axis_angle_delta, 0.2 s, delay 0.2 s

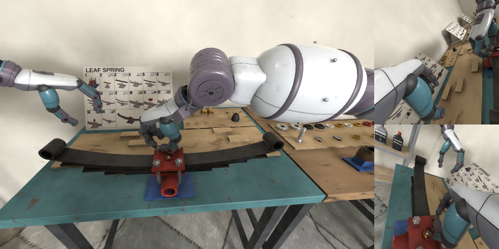R 605 52 106, 4 6 -100, 56 82 7, 3, tips 24 41 132, 27 73 135, 9 54 87. L 718 298 170, 17 -20 -97, -63 73 -26, 57, tips 21 -19 153, 30 -97 155, 6 -96 155. Base. Head -4 31. Camera 272 -6 384, 85 -6 -52, -7 -100 0

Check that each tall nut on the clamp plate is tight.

right position: -0.1 -0.1 -0.2; rotation: 0.01 0.00 -1.00 7.0; gripper: 0.0; thumb: 0.2 0.6 -0.2; index: 0.1 -0.6 -0.2; middle: 0.0 0.0 -0.2
left position: 0.0 0.0 0.0; gripper: 5.7; thumb: 0.0 0.0 0.0; index: 0.0 0.0 0.0; middle: 0.0 0.0 0.0
base: 0.0 0.0 0.0
